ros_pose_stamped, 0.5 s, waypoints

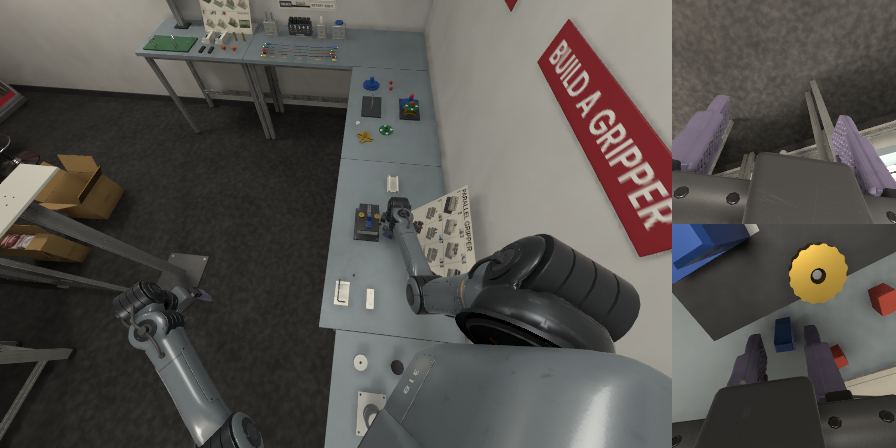R 298 -541 916, 0 0 -100, 28 -96 0, 36. L 587 174 1116, 0 0 -100, 0 -100 0, 94. Base. Camera 200 -49 1851, 29 -35 -89, -77 -64 0
right_pose: {position: {x: 0.2984, y: -0.5411, z: 0.9160}, orientation: {x: 0.990, y: 0.144, z: -0.002, w: 0.000}}
right_gripper: {position: 0.0360}
left_pose: {position: {x: 0.5868, y: 0.1735, z: 1.1165}, orientation: {x: -1.000, y: 0.000, z: 0.000, w: 0.000}}
left_gripper: {position: 0.0940}
base: {forward: 0.0000, left: 0.0000, turn_left: 0.000}

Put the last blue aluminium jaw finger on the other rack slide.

right_pose: {position: {x: 0.2982, y: -0.5404, z: 0.9037}, orientation: {x: 0.990, y: 0.143, z: -0.001, w: 0.001}}
right_gripper: {position: 0.0000}
